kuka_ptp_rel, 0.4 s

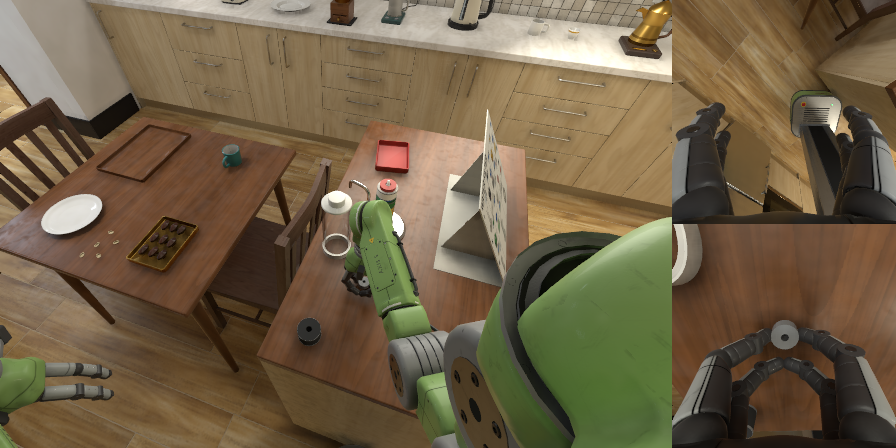R joints 17 -16 60 51 140 122 -102, 452 -301 21, -5 5 -100, -73 -68 0, 24, tips 19 -19 147, 18 21 147, -18 6 143, -18 -7 143. L joints 18 -36 94 59 70 -160 142, 416 307 202, 0 0 -100, 0 -100 0, 126, tips 18 74 147, 18 -74 147, -18 -74 147, -18 74 147. Torso joints 834. Base. Head -28 50. Camera 100 -36 797, 57 -30 -77, -47 -88 0

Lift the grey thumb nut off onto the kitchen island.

R: PTP_REL {A1 0.00, A2 -0.16, A3 -0.53, A4 0.37, A5 0.46, A6 -1.02, A7 0.53}
R: GRIP(17.5)
R: SET_thumb({thumb_x 0.1, thumb_y -11.0, thumb_z 3.6})
R: SET_index({index_x -2.0, index_y 15.3, index_z 5.3})
R: SET_middle({middle_x 0.0, middle_y 3.5, middle_z 1.5})
R: SET_ring({ring_x 0.0, ring_y -3.3, ring_z 1.3})
